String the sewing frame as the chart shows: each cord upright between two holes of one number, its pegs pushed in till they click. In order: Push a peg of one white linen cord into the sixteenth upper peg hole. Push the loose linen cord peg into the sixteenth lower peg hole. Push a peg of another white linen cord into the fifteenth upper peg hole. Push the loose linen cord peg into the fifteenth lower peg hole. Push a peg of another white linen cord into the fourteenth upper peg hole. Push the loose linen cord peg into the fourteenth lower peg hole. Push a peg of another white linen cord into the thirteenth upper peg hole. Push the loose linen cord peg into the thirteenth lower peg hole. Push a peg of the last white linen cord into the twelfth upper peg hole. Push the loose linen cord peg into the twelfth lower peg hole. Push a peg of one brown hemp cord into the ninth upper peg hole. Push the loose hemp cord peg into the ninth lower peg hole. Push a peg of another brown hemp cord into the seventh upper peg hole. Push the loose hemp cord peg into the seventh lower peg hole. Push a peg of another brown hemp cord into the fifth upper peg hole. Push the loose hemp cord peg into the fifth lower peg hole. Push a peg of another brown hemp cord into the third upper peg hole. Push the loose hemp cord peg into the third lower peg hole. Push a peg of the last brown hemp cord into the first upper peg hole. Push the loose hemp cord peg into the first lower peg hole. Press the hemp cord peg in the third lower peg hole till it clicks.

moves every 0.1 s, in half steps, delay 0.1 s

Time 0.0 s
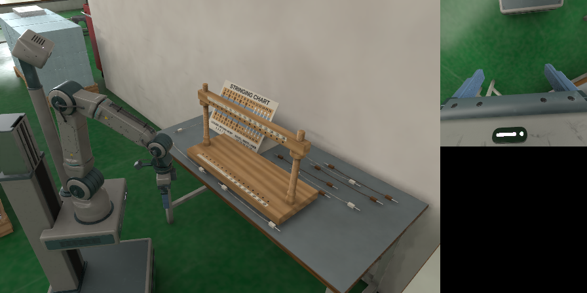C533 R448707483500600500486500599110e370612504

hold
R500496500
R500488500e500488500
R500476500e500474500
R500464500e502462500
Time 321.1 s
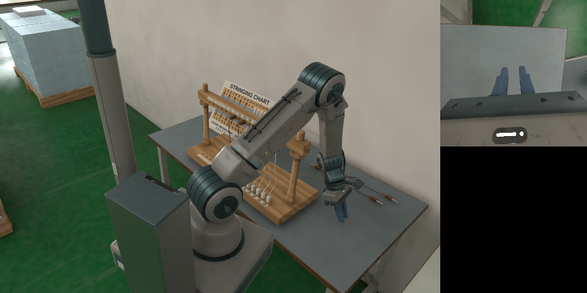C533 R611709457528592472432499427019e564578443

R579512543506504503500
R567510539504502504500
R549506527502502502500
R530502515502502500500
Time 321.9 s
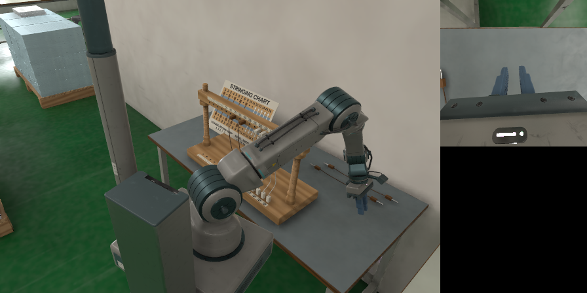C533 R632712468524594475429499430019e575592440

hold
B508500500
B521500500
B536500500
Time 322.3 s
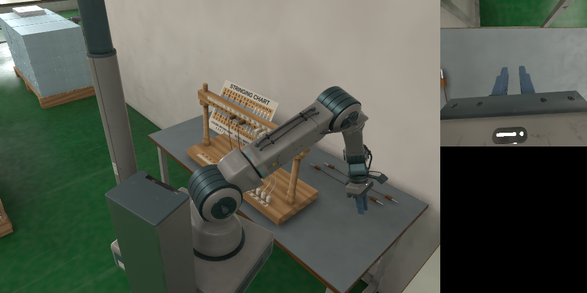C533 R633711470524594475429500430019e577592443

B548500500
B556500500
B561500499
B562500499
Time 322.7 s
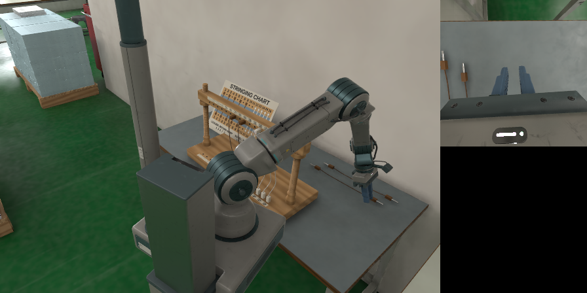C533 R645712486524594475429500430019e586592456

B559500499
B551500500
B539500500
B525500500
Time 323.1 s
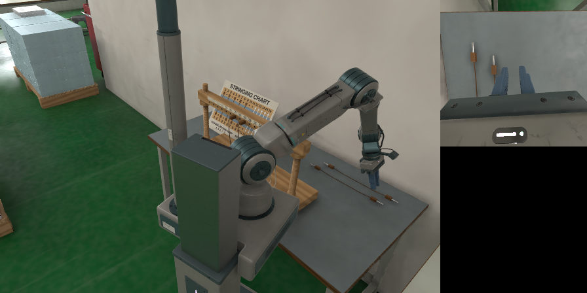C533 R659712505524594475429499430019e600592476

B511500500
hold
hold
hold
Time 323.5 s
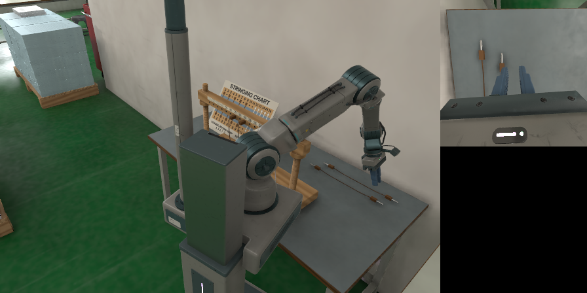C533 R661712508524594475429500430019e604592481

hold
hold
hold
R500502502
R505514511500502500500
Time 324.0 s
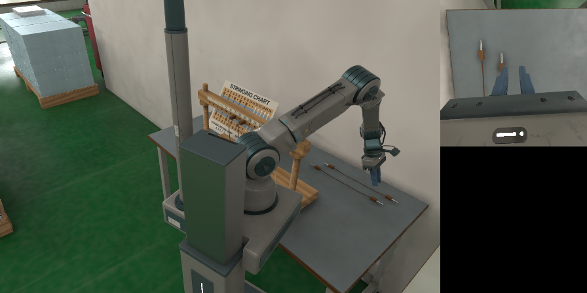C533 R661712508524594475429500430019e604592481

R513536529500506500500
R517556542500508500500
R517562546502508500500
R512554537502508500500
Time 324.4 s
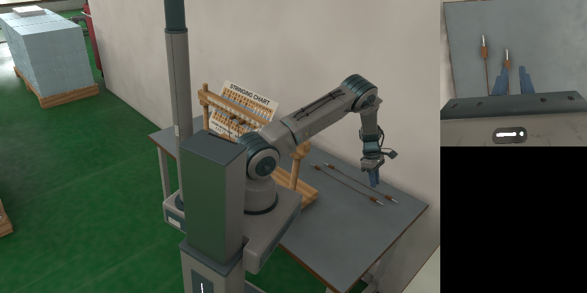C533 R664722516523594474425499433019e607604487

R507536523502506500500
R501516510
R500502502
hold
